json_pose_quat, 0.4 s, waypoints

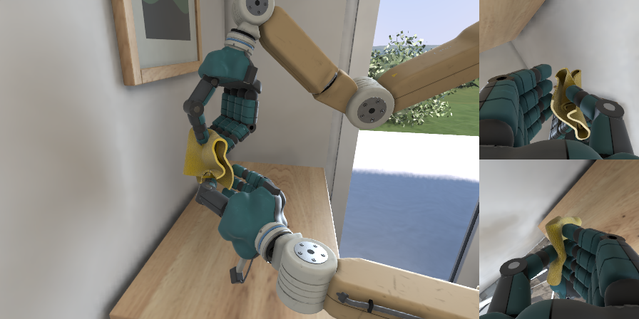R 684 -73 1248, 28 26 -92, -65 -66 -38, 5, tips 0 -15 178, 43 16 183, 14 16 183, -14 16 183, -43 16 183. L 649 -35 1144, 64 -77 3, 70 59 39, 23, tips 0 26 180, 43 -23 184, 14 -23 184, -14 -23 184, -43 -23 184. Camera 506 472 1423, 19 -91 -38, -98 -20 0
{"right": {"position": [0.684, -0.073, 1.248], "rotation": [0.177, -0.906, 0.374, -0.082], "gripper": 0.005, "thumb": [0.000, -0.015, 0.178], "index": [0.043, 0.016, 0.183], "middle": [0.014, 0.016, 0.183], "ring": [-0.014, 0.016, 0.183], "little": [-0.043, 0.016, 0.183]}, "left": {"position": [0.649, -0.035, 1.144], "rotation": [0.696, 0.418, 0.559, -0.167], "gripper": 0.023, "thumb": [0.000, 0.026, 0.180], "index": [0.043, -0.023, 0.184], "middle": [0.014, -0.023, 0.184], "ring": [-0.014, -0.023, 0.184], "little": [-0.043, -0.023, 0.184]}}

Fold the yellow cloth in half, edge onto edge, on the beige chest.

{"right": {"gripper": 0.000, "thumb": [0.000, -0.011, 0.177], "index": [0.043, 0.013, 0.182], "middle": [0.014, 0.013, 0.182], "ring": [-0.014, 0.013, 0.182], "little": [-0.043, 0.013, 0.182]}, "left": {"position": [0.659, -0.026, 1.150]}}
